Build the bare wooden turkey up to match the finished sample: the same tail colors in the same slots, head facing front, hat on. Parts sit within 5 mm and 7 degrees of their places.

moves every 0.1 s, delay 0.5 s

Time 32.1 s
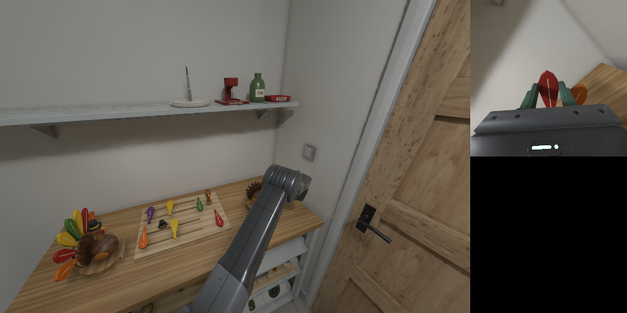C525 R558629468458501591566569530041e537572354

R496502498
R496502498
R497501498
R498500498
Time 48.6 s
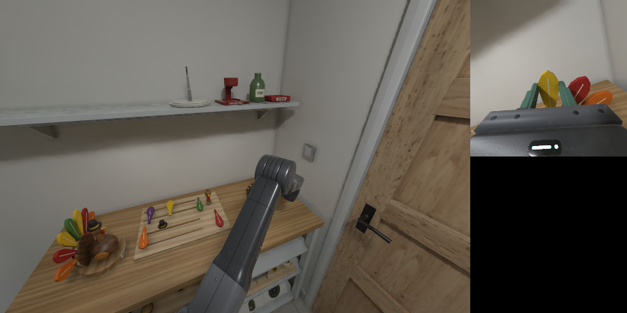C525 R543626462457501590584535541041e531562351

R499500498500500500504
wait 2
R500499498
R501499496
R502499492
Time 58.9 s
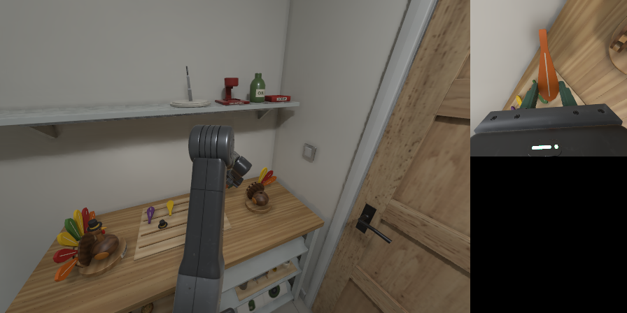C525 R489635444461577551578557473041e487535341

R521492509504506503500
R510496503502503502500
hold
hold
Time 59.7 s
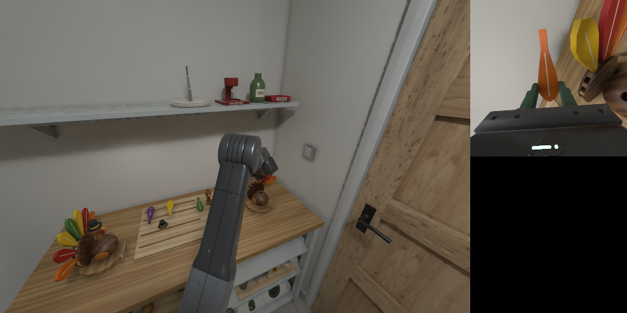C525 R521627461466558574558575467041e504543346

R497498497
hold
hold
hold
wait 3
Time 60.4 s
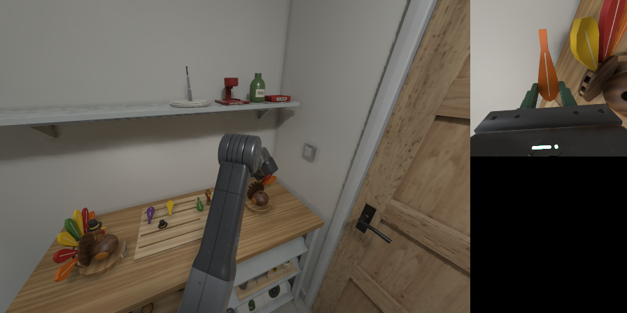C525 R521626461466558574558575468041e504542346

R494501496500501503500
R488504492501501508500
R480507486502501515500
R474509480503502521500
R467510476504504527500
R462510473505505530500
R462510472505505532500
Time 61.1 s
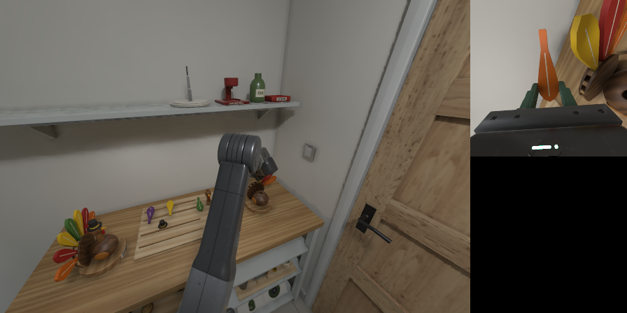C525 R520627460465558574556576467041e504542346

R465509473505506532500
R475510477505508529500
R485511481506509526500
R496512487505508520500
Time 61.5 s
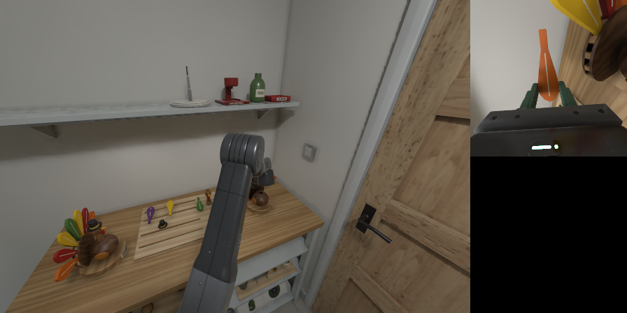C525 R509631453454543577531590468041e506542344

R504511494503506513500
R506508498502504507500
R505505499
R502502499
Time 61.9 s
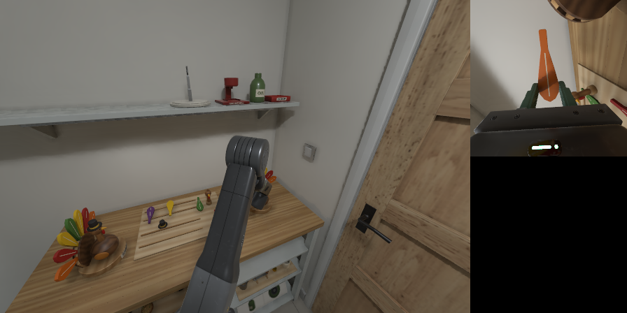C525 R496635443449515585486596474041e510545347

hold
R499499499
hold
hold
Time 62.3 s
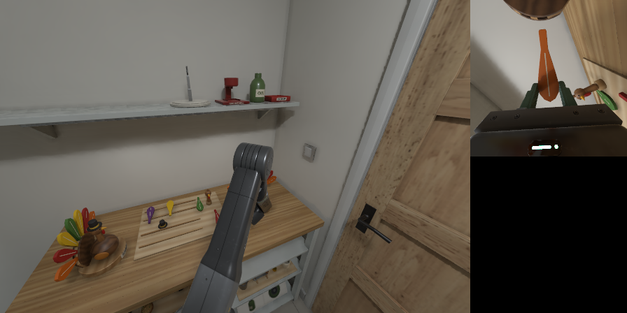C525 R496641440456500590463591482041e515553353

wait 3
R500499499
R501499499
R502500499
R503500500
R503501500
R504502500
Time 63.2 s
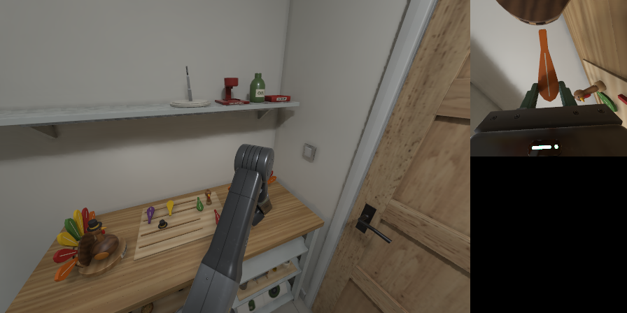C525 R497641440456500590463591482041e515553353

R504502501
R504501502
R503501501
R503501501
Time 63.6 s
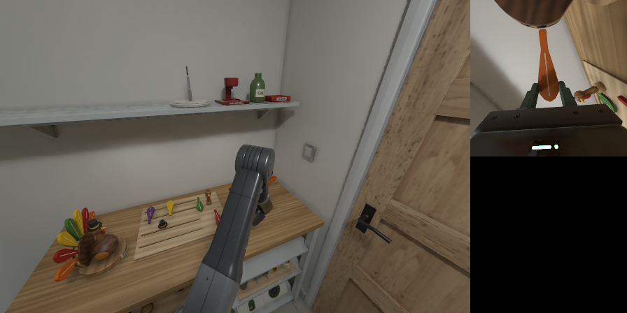C525 R498641440456500590463591482041e515554353

R503501501
R504501501
R504501501
R503501501
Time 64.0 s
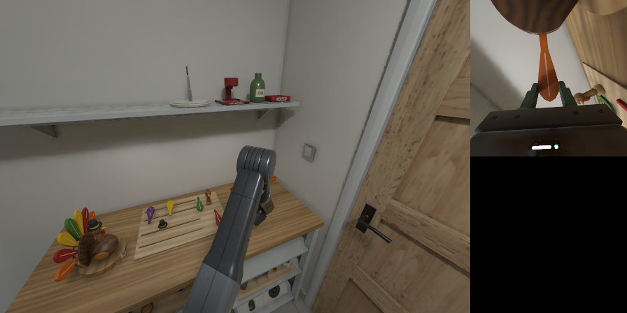C525 R500642441456500590463591482041e517555354

R502501500
R502500500
R501500500
hold
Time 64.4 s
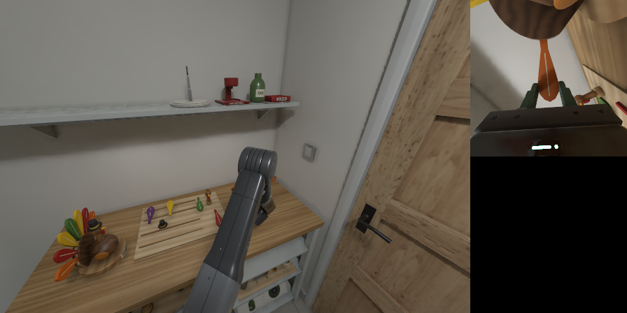C525 R501643442456500590463591482041e518556354

hold
R501499499
R501500500500500500514
R501500500500500500504
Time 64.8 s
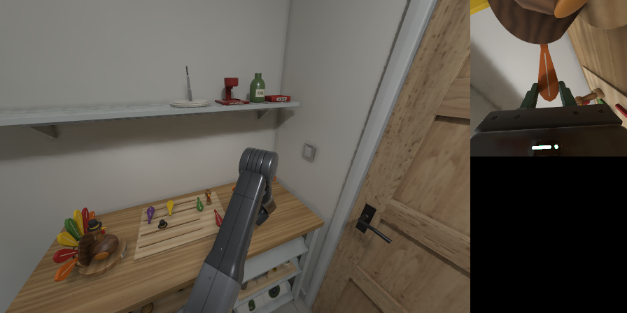C525 R503644443456500590463591482041e518557354

hold
hold
hold
R501498496
R502498494
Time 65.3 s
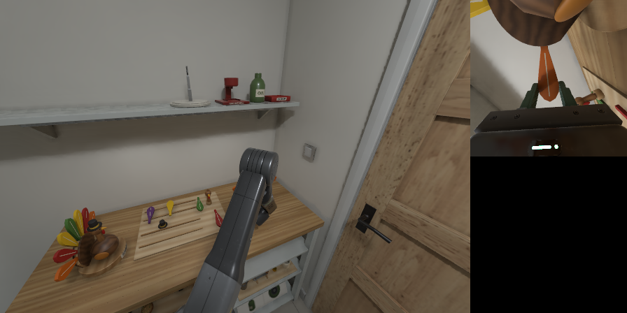C525 R503644443456500590463591482041e519557354

R504499489
R505499486500499500500
R503500482499497497500
R499500481499494493500
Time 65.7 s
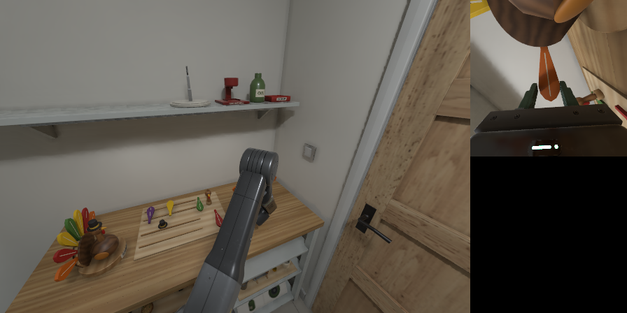C525 R503644443456500590463591482045e519557354

R493502480498490488500
R488505480497486484513
R485507481496483480500
R483509483495481477500
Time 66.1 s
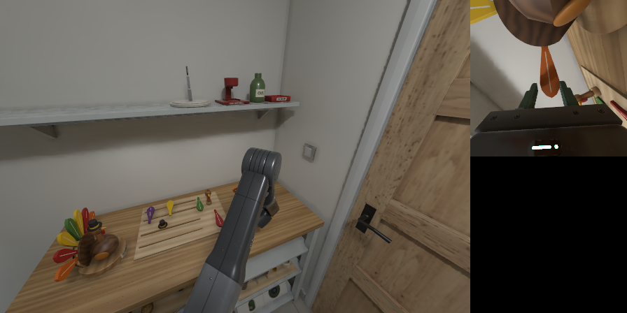C525 R505644439455501589464591481045e520556353

R482510485495481476500
R483510486496481477500
R483510486496480477500
R484510486495480476500
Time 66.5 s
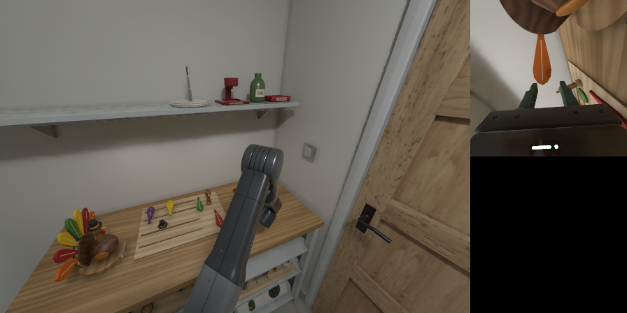C525 R502646430443514581485595474045e520552349

R485510485495480476500
R486510485495481476500
R487510486496481476500
R488509487496480476500
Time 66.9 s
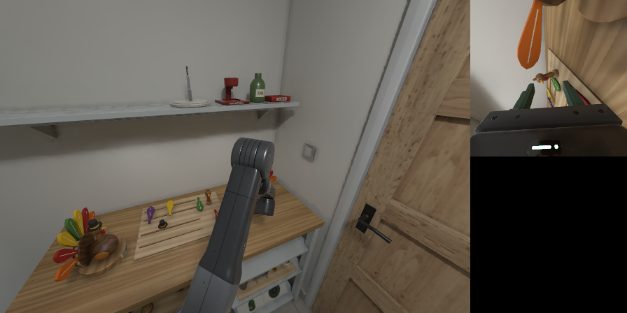C525 R495650424432540561526592469058e513546346

R489508487496480476500
R489508486496480476500
R490507486497480477500
R491506487497480477500
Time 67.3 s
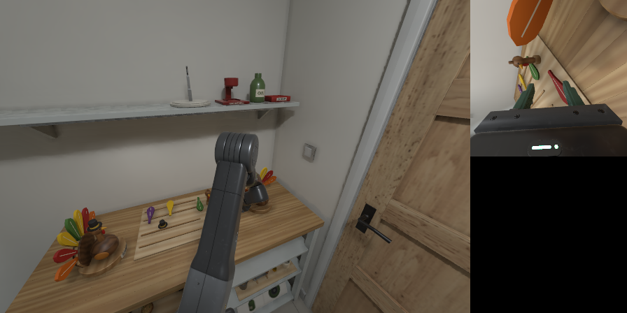C525 R488656418438570535568570479058e499540345

R492506487497480477500
R491505488497480477500
R492503490497482479500
R493502492498485483500
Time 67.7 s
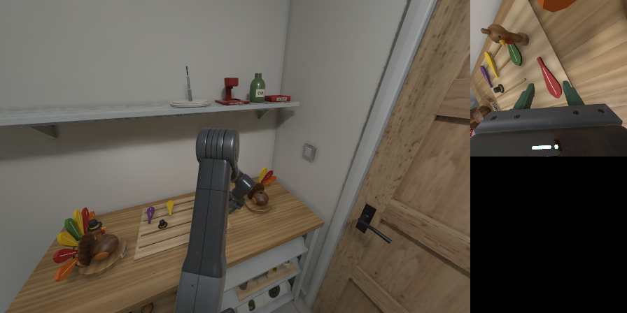C525 R485659413455588517589546497058e490538344

R495501495499489488500
R497501497499492492500
R498500498499496496500
hold
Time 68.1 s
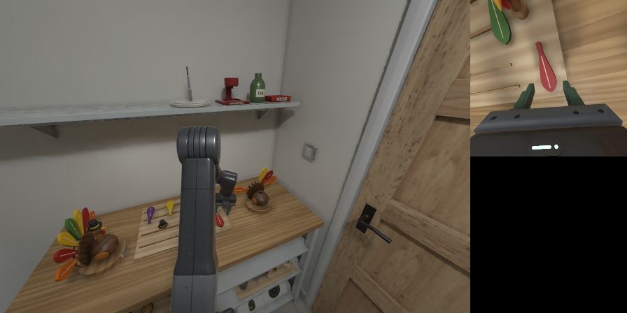C525 R481662408487599503596512526058e476537343

hold
hold
hold
R500500499
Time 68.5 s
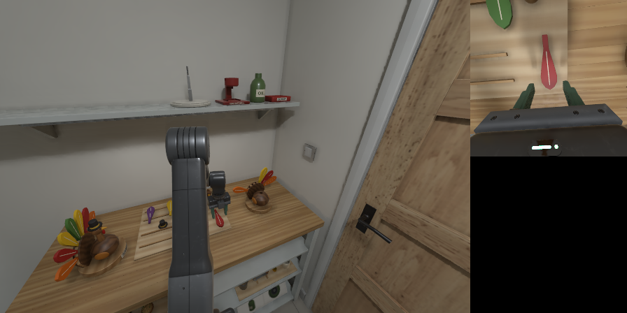C525 R480662407500600500593500538058e472537343

R501500499
hold
hold
hold
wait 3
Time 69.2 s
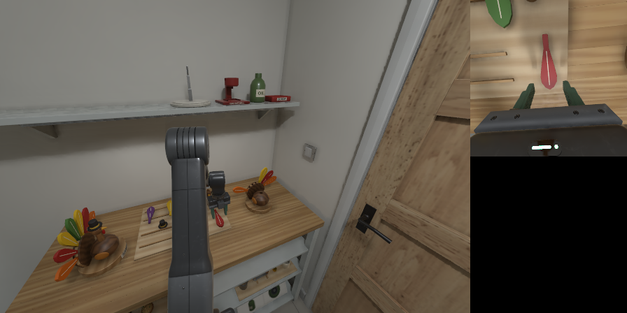C525 R480662407500600500593500538058e471537343

R500505499
R500510499
R500517499
R501521499
R501521499
R500518498
R500512498
R500506499
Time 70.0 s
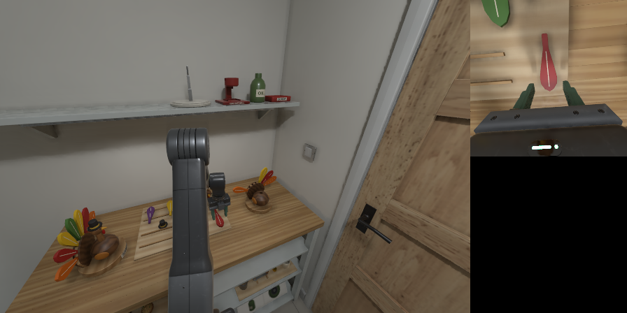C525 R480665407500600500593500538058e471538345

R500502500
hold
hold
R500499499500500499479
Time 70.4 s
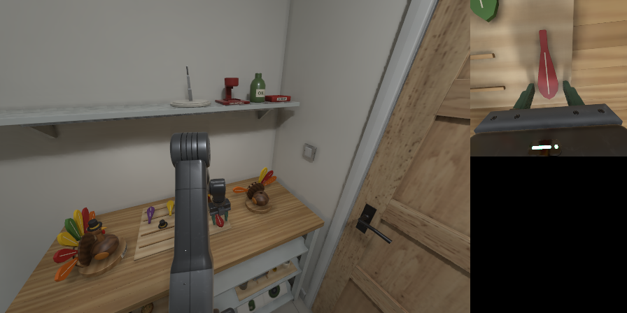C525 R480674407500600500593500538058e471542350

hold
hold
hold
hold
hold
